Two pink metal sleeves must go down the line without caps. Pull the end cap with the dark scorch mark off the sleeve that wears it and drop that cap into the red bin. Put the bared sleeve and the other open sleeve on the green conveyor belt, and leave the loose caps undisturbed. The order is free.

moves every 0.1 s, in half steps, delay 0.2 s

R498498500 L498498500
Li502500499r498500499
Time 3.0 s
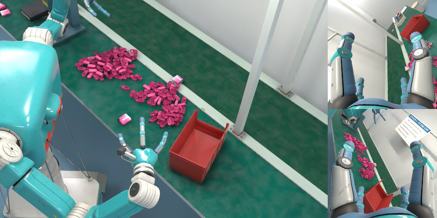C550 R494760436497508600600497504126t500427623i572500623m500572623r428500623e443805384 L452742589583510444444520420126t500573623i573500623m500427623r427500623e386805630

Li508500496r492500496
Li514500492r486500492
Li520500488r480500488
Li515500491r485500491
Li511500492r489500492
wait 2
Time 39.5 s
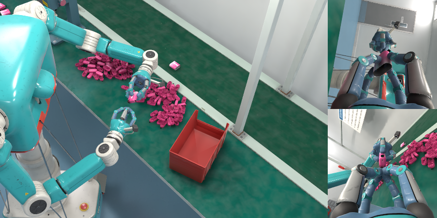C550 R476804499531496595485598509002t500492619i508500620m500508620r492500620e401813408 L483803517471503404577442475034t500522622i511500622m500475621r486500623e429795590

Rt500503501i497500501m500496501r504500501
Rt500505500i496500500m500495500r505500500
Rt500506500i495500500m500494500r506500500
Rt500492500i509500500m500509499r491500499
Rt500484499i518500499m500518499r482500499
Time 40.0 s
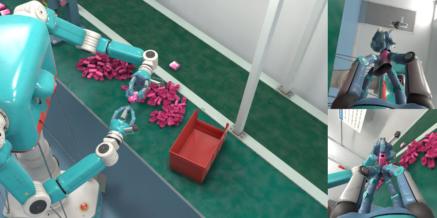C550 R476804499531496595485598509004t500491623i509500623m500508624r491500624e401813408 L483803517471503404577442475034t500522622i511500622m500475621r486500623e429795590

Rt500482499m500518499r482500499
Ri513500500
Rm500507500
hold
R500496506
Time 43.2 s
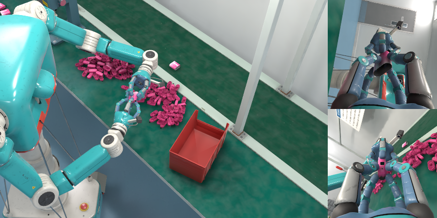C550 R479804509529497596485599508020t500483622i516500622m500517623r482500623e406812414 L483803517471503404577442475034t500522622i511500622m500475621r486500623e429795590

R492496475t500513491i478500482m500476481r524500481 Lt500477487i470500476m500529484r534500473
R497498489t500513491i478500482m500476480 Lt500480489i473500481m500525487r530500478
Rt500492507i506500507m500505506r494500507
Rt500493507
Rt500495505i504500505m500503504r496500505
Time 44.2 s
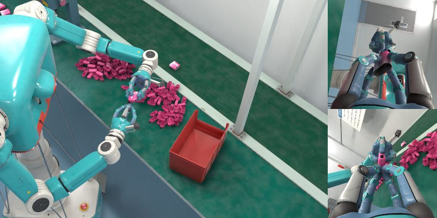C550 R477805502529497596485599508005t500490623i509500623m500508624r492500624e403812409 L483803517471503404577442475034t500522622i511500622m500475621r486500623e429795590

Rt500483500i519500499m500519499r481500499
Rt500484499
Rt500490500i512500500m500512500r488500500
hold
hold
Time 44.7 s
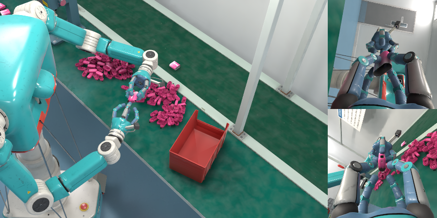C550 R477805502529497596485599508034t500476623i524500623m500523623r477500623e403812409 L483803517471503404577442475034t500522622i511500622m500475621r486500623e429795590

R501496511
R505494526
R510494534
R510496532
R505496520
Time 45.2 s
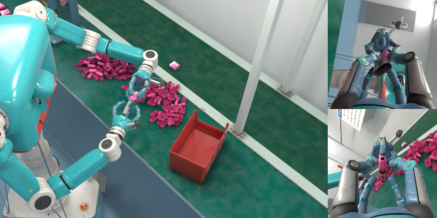C550 R478804505529497596485599508040t500473623i527500623m500526623r474500623e404812411 L483803517471503404577442475034t500522622i511500622m500475621r486500623e429795590

R500496508
hold
Rt500502500i499500500m500499500r502500500
Rt500506500i496500500m500495500r505500500
Rr505500500
Rt500506500i496500500m500495500r506500500
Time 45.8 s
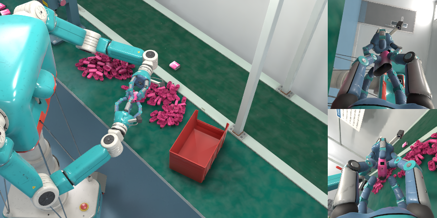C550 R479804509529497596485599508040t500474623i527500623m500526623r474500623e407812415 L483803517471503404577442475034t500522622i511500622m500475621r486500623e429795590

Rt500506500i495500500m500495500r506500500
Rt500506500m500495500r506500500
Rt500501499i495500500m500495500r506500499
Rt500500499i495500500m500500499r501500499
Rt500511495i489500495m500487494r513500494
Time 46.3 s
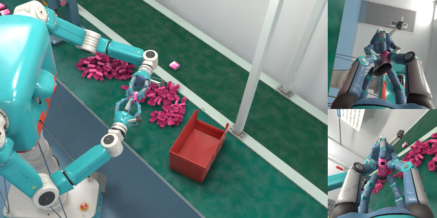C550 R479804509529497596485599508026t500482624i521500623m500521624r481500624e406812415 L483803517471503404577442475034t500522622i511500622m500475621r486500623e429795590

Rt500523488i474500484m500472483r529500482
Rt500528483i467500475m500465475r536500473
Rt500522487i472500482m500470481r531500480
Rt500522487i472500481m500469480r531500479
Rt500520488i473500482m500470481r530500480
R496498491
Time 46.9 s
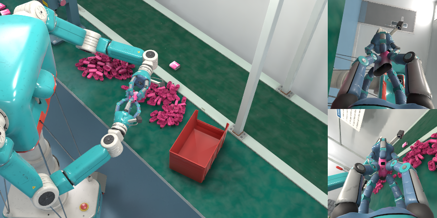C550 R479804509529497596485599508021t500485623i518500622m500518623r483500623e406812415 L483803517471503404577442475034t500522622i511500622m500475621r487500623e429795590

R492498477
R494498478t500523486i470500479m500468478r532500477 Lt500477487i470500477m500528484r533500474
R496498484t500524484i466500474m500464473r535500473 Lt500475485i467500473m500532481r536500470
R499500489t500526481i463500470m500462469r537500469 Lt500472482i465500468m500535477r538500466
R499500489i463500469m500462468r537500468 Li464500468r539500465
hold
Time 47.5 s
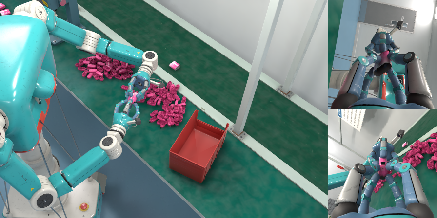C550 R478804507529497596485599508019t500486622i518500622m500518623r485500623e405812413 L482803516470502405577442474034t500522622i512500622m500475621r487500623e429795589

R502500499t500524483m500462469
R506498510t500522485i465500473m500465473r534500472
R505498512t500511495i482500491m500482491r518500490
Rt500499500i501500500m500501500r499500500
Rt500498500i502500500m500502500r498500500
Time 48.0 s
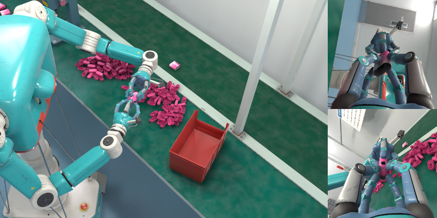C550 R479804508529496596485599508017t500487621i518500623m500518623r485500623e406812414 L483803517471502404578442475033t500522622i512500622m500475621r487500623e429795590

Rt500496500i503500500m500502500r497500500
Rt500496500i503500500m500503500r496500500
Rt500492501i506500500m500506500r492500500
Rt500490502i505500500m500505500r492500500
Rt500491502i502500500m500502500r494500500 Lt500473483i465500469r537500467
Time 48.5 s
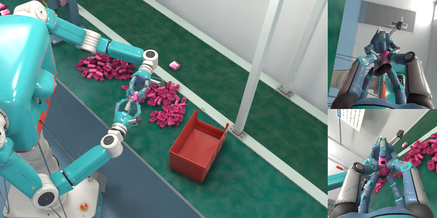C550 R479804509529497596485599508024t500484621i521500623m500521623r482500623e406812414 L483803518471503404578442475033t500522622i512500622m500475621r487500623e429795590

Rt500496501r498500500 Lt500479488i471500478m500528485r532500476
Rt500499500 Lt500480489i473500480m500525487r530500478
R499496504t500501500
R500496506t500502500i499500500m500498500r502500500
R500498506t500505500i495500500m500495500r505500500
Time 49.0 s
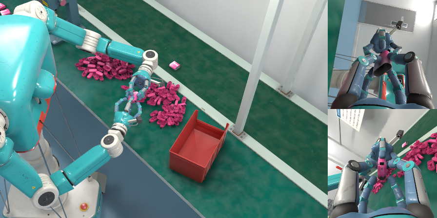C550 R479804509529497596485599508038t500474623i525500623m500525623r475500623e406812414 L483803517471503404577442475034t500522622i512500622m500475621r487500623e429795590

Rt500505500r505500500
Rt500505500i495500500m500495500r505500500
Rt500505500i495500500m500495500r505500500
Rt500501500i495500500m500495500r506500500
Rt500502499i497500499m500497499r504500499
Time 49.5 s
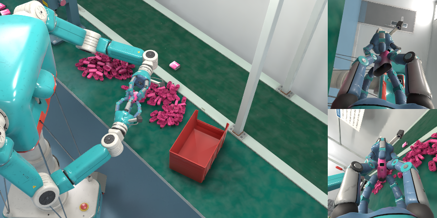C550 R480804510529497596485599508028t500479623i520500623m500520623r479500623e407812415 L483803517471503404577442475034t500522622i512500622m500475621r487500623e429795590

Rt500514493i481500490m500480489r520500489
Rt500525485i468500477m500467477r534500476
R500496500t500529480i462500468m500462468r539500467
Rt500525484i467500475m500467475r535500474
Rt500520488i473500482m500472481r529500480
Rr529500481
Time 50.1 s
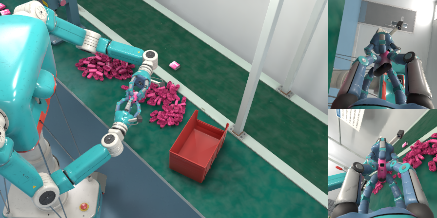C550 R480804510529497596485599508021t500483622i517500622m500517622r482500623e407812415 L483803517471503404577442475034t500522622i512500622m500475621r487500623e429795590

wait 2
R492498477
R486498459
R489498464t500522486i469500478m500469477r533500476 Lt500477487i469500476m501529484r533500474
Rt500525484i466500474m500465473r536500473 Lt500475485i466500471m500533480r536500469
Rt500527481i464500470m500463469r538500469 Lt500473483i464500466m500536476r539500464
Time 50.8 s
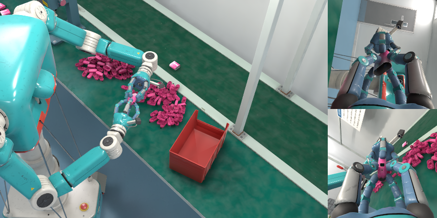C550 R478804507529497596485599508021t500482622i517500622m500517623r482500623e405812413 L482803515470502405577442474034t500522622i512500623m500474622r486500623e429795589

R498498485
R498498485
R502498499
R507498512 Lt500479489i470500477m500529484r532500476
R504498509 Lt500492497i488500494m500511496r512500494
R499496502 Lt500501500i501500500m500499500r499500500
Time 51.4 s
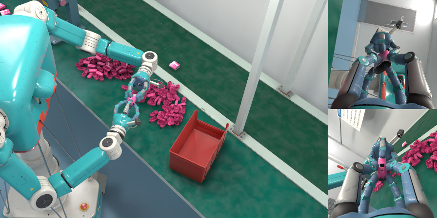C550 R478804507529497596485599508021t500483622i517500622m500517623r482500623e405812413 L482803516470502405577442475033t500521622i511500622m500474622r487500623e429795589

Lt500502500i502500500m500498500r498500500
Rt500525483i466500473m500465472r536500472 Lt500503499i503500499m500497500r497500499
Rt500519489i473500482m500472481r529500481 Lt500503499i503500499m500496500r497500499
Lt500511500i519500499m500490500r482500499
Lt500509501i518500501m500492501r483500500
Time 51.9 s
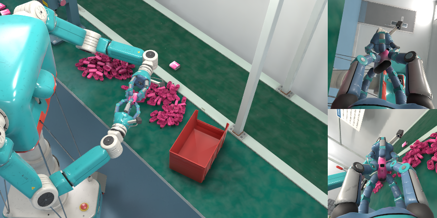C550 R479804508529497596485599508021t500483622i517500622m500517623r482500623e406812414 L483803517471503404577442475039t500524622i515500623m500472622r484500624e429795590

Lt500505501m500496501r487500500
Lm500501501
L499496498i502500500m500504500
L496496493m500503500
L494498490498500493500
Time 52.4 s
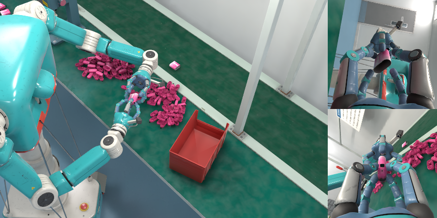C550 R479804508529497596485599508021t500483622i517500622m500517623r482500623e406812414 L483803517471503404577442475055t500533623i532500623m500464623r468500623e429795590

L496498493486502459500
L499496498476502421500
L498496499472502405500
L498496499473502410500
L498496499483502441500
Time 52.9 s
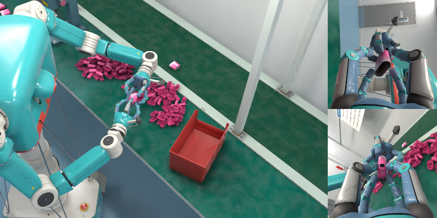C550 R479804508529497596485599508021t500483622i517500622m500517623r482500623e406812414 L482803516471502404563425479052t500533623i532500623m500467623r467500623e428797588

L498496499493502479500
hold
Lt500497500i496500500m500504500r504500500
Lt500496500i495500500m500505500r505500500
Lt500496500r505500500
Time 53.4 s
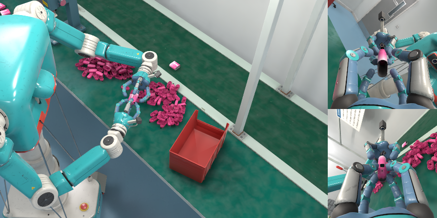C550 R479804508529497596485599508021t500483622i517500622m500517623r482500623e406812414 L482803516470502405515401493052t500533623i532500623m500467623r467500623e428798586

Lt500496500i497500500m500504500
Lt500493498i489500496m500511496r511500496
Lt500498500i499500500m500502500r501500500
Lt500494498i490500497m500509497r510500497
Lt500500501i501500502m500499502r499500502
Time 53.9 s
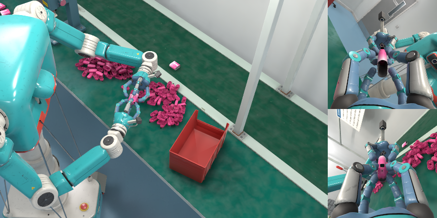C550 R479804508529497596485599508021t500483622i517500622m500517623r482500623e406812414 L482803516470502405515401493039t500527622i526500622m500474622r474500623e428798586

Lt500498501i498500501m500502501r502500501
Lt500499502i499500502m500501502r496500502
Lt500497501i497500501m500503501
Lt500496500i496500500m500504500r498500500
Lt500495500i495500500m500505500
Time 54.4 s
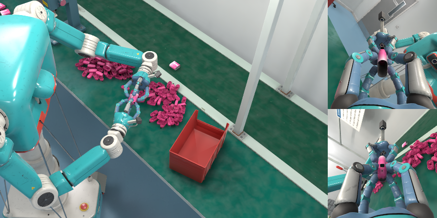C550 R479804508529497596485599508021t500483622i517500622m500517623r482500623e406812414 L482803516470502405515401493032t500523623i522500623m500478623r478500623e428798586

Lt500495500i494500500m500501500
Lt500493497i489500495m500511495r511500496
Lt500482490i474500484m500526484r526500487
Lt500473481i464500469m500538470r537500474
Lt500474482i465500472m500535473r533500477
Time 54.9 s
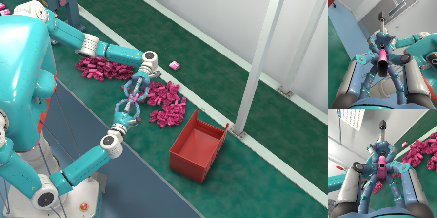C550 R479804508529497596485599508021t500483622i517500622m500517623r482500623e406812414 L482803516470502404515401493025t500519624i518500624m500481623r477500622e428798586

Lt500478485i469500476m500532477r529500481
Lt500481489i473500482m500528482r525500486
Rt500522486i469500478m500468477r532500477 Lt500479486i470500478m500531478r528500482
Rt500525484i466500474m500465473r535500473 Lt500476484i467500474m500534474r531500478
Rt500527481i464500470m500463469r538500469 Lt500474481i464500469m500537469r534500474
Lm500537470
Li464500470
Rt500521487i470500479m500469478r531500478 Lt500474482
Rt500508497i489500495m500488495r512500495
Rt500499500i501500500m500501500r499500500
Rt500498500i502500500m500502500r498500500
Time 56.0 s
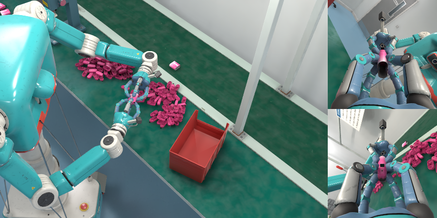C550 R479804508529497596485599508021t500483622i517500622m500517623r482500623e406812414 L482803515470502405515401493021t500517622i516500622m500483622r481500621e428798586

Rt500497500i503500500m500503500r497500500
Rt500497499i503500499m500503499r497500499 Lt500476484i466500473m501535473r532500478
Lt500482489i473500481m501528481r525500485
Ri502500500m500502500 Lm501528481
Lm501528481
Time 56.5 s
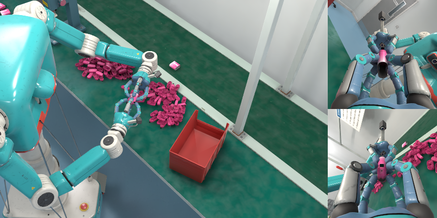C550 R479804508529497596485599508029t500478622i520500622m500521623r477500623e406812414 L482803516470502405515401493020t500517622i516500622m500483622r481500621e428798586

R499496498 Lm501528481
R497496495t500501501i498500501m500497500r503500500
Rt500502501i497500501m500496500 Lm501528481
Rm500496500r504500500 Lm501528481
Rt500504500i496500500m500496500r499500500 Lm501528481
Rt500504500i495500500m500501500 Lm501528481
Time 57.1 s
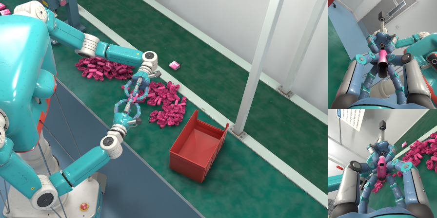C550 R479804507529497596485599508029t500478623i521500623m500521623r477500623e406812413 L482803516470502405515401493021t500517622i516500622m500483622r481500621e428798586

Rt500499500i495500500m500501500 Lm501528481
Rt500505498i492500497m500492497r508500498 Lm501528481
Rt500517491i477500486m500475487r525500488 Lm501528481
Rt500522487i471500479m500469480r531500482 Lm502528481
Rm500472482 Lm502528481
Lm502528481
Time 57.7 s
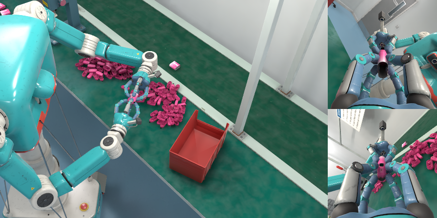C550 R479804507529497596485599508022t500481623i516500623m500517622r479500622e406812413 L482803516470502405515401493021t500517622i516500622m500483622r481500621e428798586

Rm500472481 Lm502528481
Rt500520488i472500480m500471480r529500481 Li473499482m502528482
Ri471500479m500470479r530500480 Lm502528482
Rt500521487 Lm502528481
R497496495i470500477m500469477r532500478 Lm502528481
R491498473t500522486i469500476m500468476 Lm502528481
R484498450t500523485i468500474m500467474r534500475 Lt500480488i471499480m502530480r527499483
R487500457t500525483i466500471m500465471r536500471 Lt500478486i469499476m502532476r531500479
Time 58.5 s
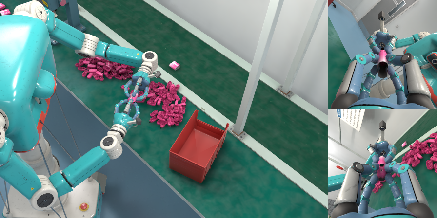C550 R479804507529497596485599508020t500483622i515500622m500516622r480500622e406812413 L482803515470502405515401493021t500517622i516500622m500483622r481500621e428798586

R495500474i465500469m500465470 L504498516t500476483i467500472m500535472r535500474
Rt500514490i482500484 Lt500489492i480500483m500535468r540500466
Ri484500486 Lt500489492i480500482m500531474r540500468
Ri491500493m500468471 Lm499530474r539500469
Rt500507494i502500505 Lm499530475
